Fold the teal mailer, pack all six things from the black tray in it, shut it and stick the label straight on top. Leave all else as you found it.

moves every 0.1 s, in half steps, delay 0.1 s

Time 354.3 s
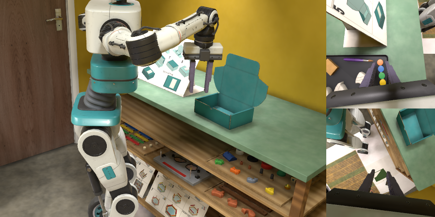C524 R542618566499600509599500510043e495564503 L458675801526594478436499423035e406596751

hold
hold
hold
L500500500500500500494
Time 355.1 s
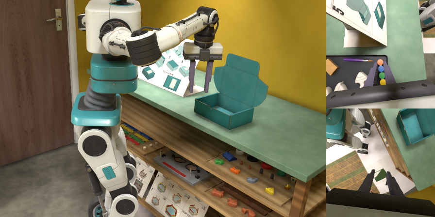C524 R542618566499600509599500510043e495564503 L458675801526594479436500423020e406596751

hold
L500496500500500500494
L500476500
L497454499
L499442498e493486498
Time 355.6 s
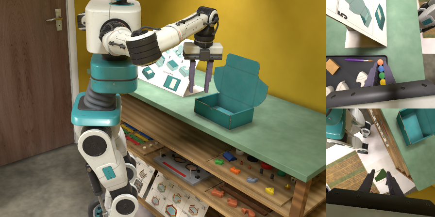C524 R542618566499600509599500510043e495564503 L458670801526594479436500423020e404594750

L502444499
L503466501
hold
hold
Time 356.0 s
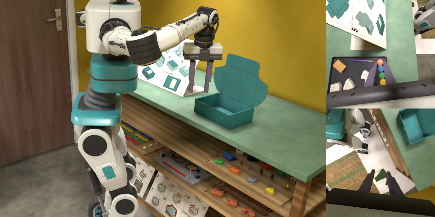C524 R542618566499600509599500510043e495564503 L458662801526594479436500423020e404592750

L500500500
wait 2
L503460486500490506500
L510418471502480512500
L522396456506472515500
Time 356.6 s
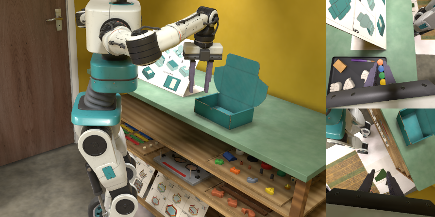C524 R542618566499600509599500510043e495564503 L459659800525595479438499421020e403591750

L534396442504468516500e480468486
L546412429503466518500e493472498
L559430418503464518500e506474511
L573452411503466518500e526478529
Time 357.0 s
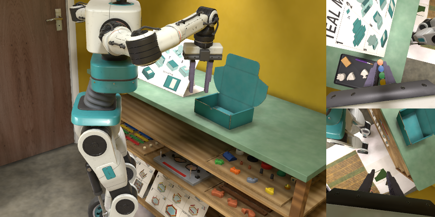C524 R542618566499600509599500510043e495564503 L467636785515598490462497408020e399581748

L585470406502468516500
L588482403502468516500
L584488400504468516500
L585492402504470516500
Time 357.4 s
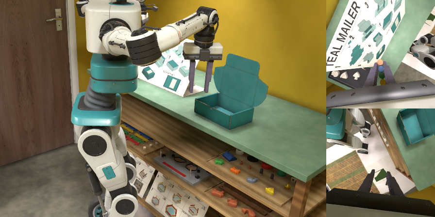C524 R542618566499600509599500510043e495564503 L485629765504600497487497401020e412575759

L588494403503470514500e630492567
L589500401502472510500
L589506401501476504500
L585510398500480496500
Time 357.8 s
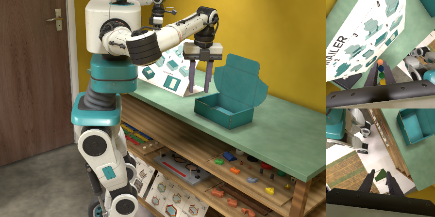C524 R542618566499600508599500510043e496564503 L504629744495600500509500400020e442574771

L585514396500482489500
L587520397501484487500
L588526399501484487500
L585528398500484487500e627508474
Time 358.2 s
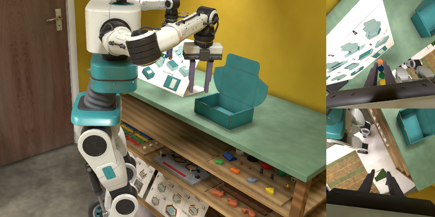C524 R542618566500600508599500510043e495564503 L520632724500600502520502402020e463575771

L582528399500486487500e622506461
L582526399501486487500e623510446
L585528398501484487500e618514434
L589528401501484487500e609514425
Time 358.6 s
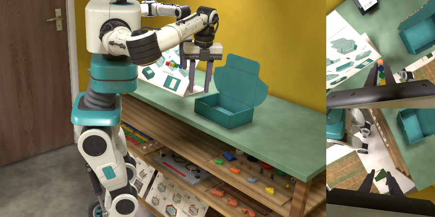C524 R542618566500600508599500510043e496564503 L538638702508600504531501405020e492577763

L591526406501486487500e596514419
L594526409501486487500e587512412
L597528410501486487500
L599522412501486487500
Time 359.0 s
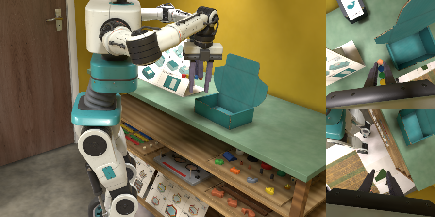C524 R542618566499600509599500510043e496565503 L560645678516598507543499410020e518581739

L599520412501484487500
L600522413501484487500
L601524415501486485500
L600524418501486485500e530506380
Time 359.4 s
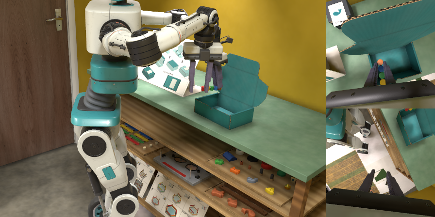C524 R542618566499600508599500510043e496565503 L581649659523597511554497416020e529584714

L596522419503486486500e518502371
L580516434502490489500
L559512452500492489500
L534506477
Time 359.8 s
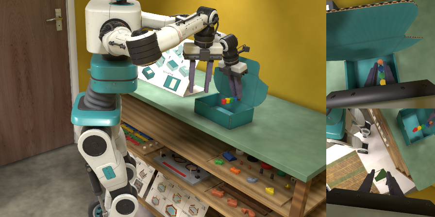C524 R542618565499600508599500510043e496564503 L597653644528595515561495421020e532584693

L513502495
hold
hold
hold
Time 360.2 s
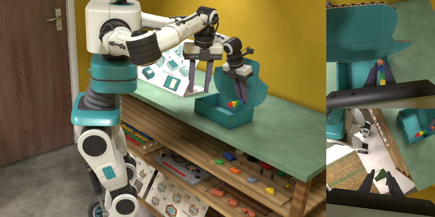C524 R542618566499600509599500510043e495564503 L601654641531594515562492422020e531585687

hold
L503500501
hold
L502498499
hold
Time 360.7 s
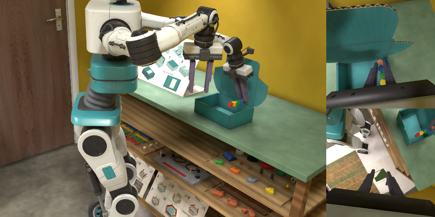C524 R542618566499600509599500510043e495564503 L602654641531594515562492422020e531585687

hold
hold
L501534497500500500490
L501566497
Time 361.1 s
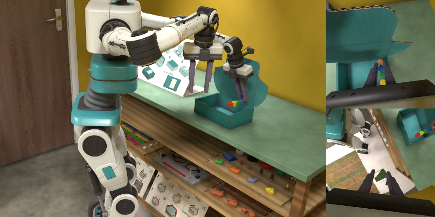C524 R542618566499600509599500510043e495564503 L602654641531594515562492422020e531585687

L502582499
L503580501
L500562500
L502538499500500500515
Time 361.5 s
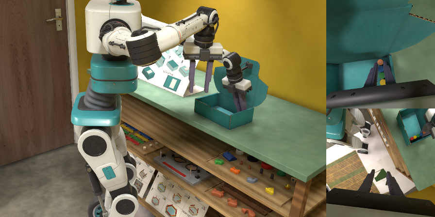C524 R542618566499600509599500510043e495564503 L602673641531594516562493422020e529595682

L501516497500500500508
hold
hold
hold
